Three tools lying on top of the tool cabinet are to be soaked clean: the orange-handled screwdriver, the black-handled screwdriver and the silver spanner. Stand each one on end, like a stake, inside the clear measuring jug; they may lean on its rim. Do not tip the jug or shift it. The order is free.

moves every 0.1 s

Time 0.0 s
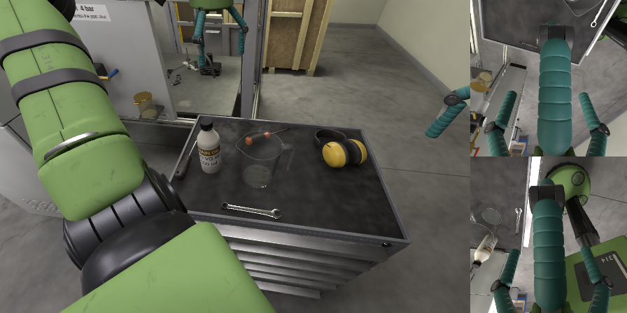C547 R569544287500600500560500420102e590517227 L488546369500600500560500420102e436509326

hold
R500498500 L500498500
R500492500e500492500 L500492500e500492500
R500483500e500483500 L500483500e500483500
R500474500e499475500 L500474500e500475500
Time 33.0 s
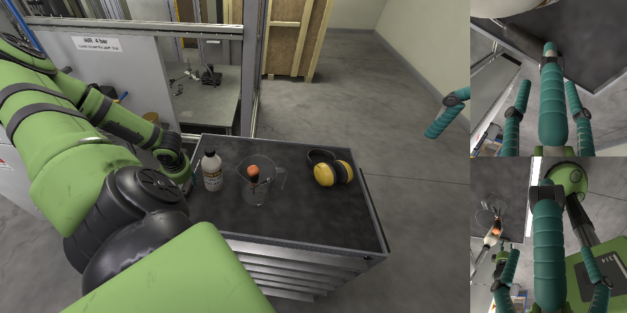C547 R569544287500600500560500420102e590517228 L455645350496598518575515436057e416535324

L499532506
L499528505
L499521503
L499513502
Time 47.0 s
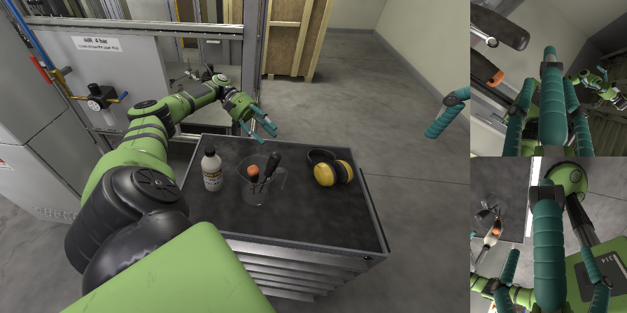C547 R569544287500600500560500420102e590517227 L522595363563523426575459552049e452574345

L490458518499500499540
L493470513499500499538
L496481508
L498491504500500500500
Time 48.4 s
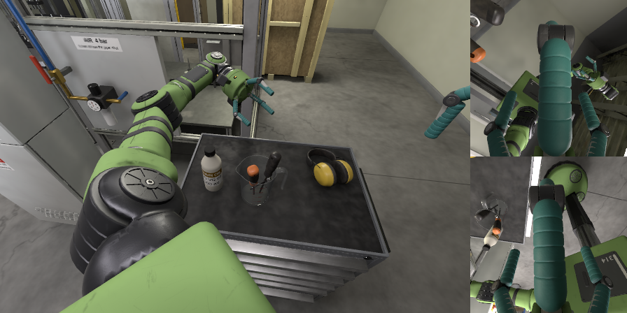C547 R569544287500600500560500420102e590517227 L520583369563523426575459552102e455570347

done
